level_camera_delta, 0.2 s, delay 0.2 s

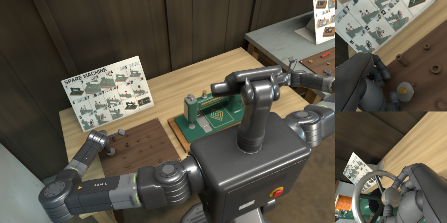R 343 847 915, -91 0 -41, -39 31 86, 20, tips 17 23 107, 17 70 108, 7 45 63, -10 42 56, -22 41 51. L -372 979 664, 0 100 0, 37 0 -93, 15, tips 17 -26 106, 17 -69 107, 6 -43 74, -10 -40 66, -21 -39 60. Base. Camera 1036, -6 75 66, 100 8 0

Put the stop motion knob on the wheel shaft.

R499500500500500500497t500500500i500501500m500500502r500499502l500499501 L500500500500500500499t500500500i500500500m500500500r500500499l500500499 B500500500
